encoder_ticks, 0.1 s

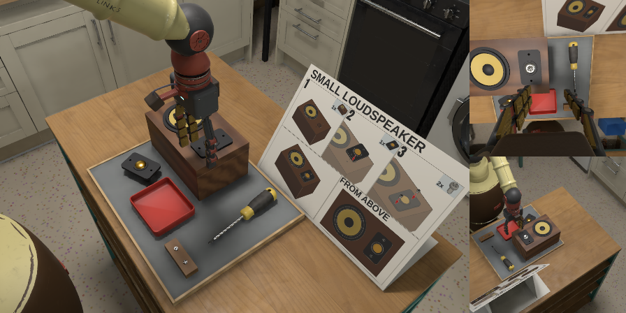R joints 19 3 30 95 0 51 -6, 522 -174 186, 0 0 -100, -24 -97 0, 74. Torso joints 255. Camera 120 -608 803, 52 43 -74, 64 -77 0
2270,2085,2394,3132,2047,2629,1985,74,255

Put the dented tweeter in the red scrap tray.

2229,2141,2377,3069,2053,2649,2022,74,255
